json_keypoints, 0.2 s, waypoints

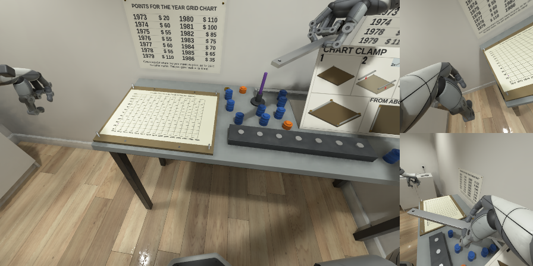R 588 -390 1089, -21 48 -85, 87 49 6, 6, tips 17 36 122, 19 68 124, 7 48 68, -11 47 60. L 600 402 944, 0 0 -100, -100 0 0, 21, tips 15 -25 122, 17 -77 124, 6 -47 80, -11 -44 71. Base. Camera 133 -10 1275, 67 -8 -74, -12 -99 0
{"right": {"points": [614.0, -448.4, 1190.5, 577.1, -396.8, 1087.8, 599.9, -383.9, 1089.5], "thumb": [17.3, 35.7, 121.8], "index": [18.6, 68.1, 123.8], "middle": [6.7, 48.3, 68.0], "ring": [-11.1, 46.5, 60.2]}, "left": {"points": [600.4, 401.4, 1063.7, 579.6, 401.6, 943.8, 620.5, 401.5, 943.7], "thumb": [15.4, -24.6, 122.0], "index": [17.0, -76.6, 123.7], "middle": [6.5, -46.8, 80.3], "ring": [-10.5, -43.7, 71.3]}, "base": [0.0, 0.0, 0.000]}

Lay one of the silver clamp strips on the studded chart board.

{"right": {"points": [640.0, -390.3, 1181.3, 596.0, -344.3, 1079.1, 611.5, -331.7, 1080.0], "thumb": [23.3, 52.7, 114.8], "index": [21.0, 52.9, 117.5], "middle": [6.8, 48.3, 68.0], "ring": [-11.1, 45.4, 61.2]}, "left": {"points": [599.2, 401.7, 1063.6, 579.3, 402.2, 943.5, 620.3, 402.0, 943.7], "thumb": [15.7, -24.8, 121.9], "index": [16.8, -76.7, 123.7], "middle": [7.2, -46.9, 80.6], "ring": [-10.6, -42.8, 71.4]}, "base": [-0.2, 0.8, 0.000]}
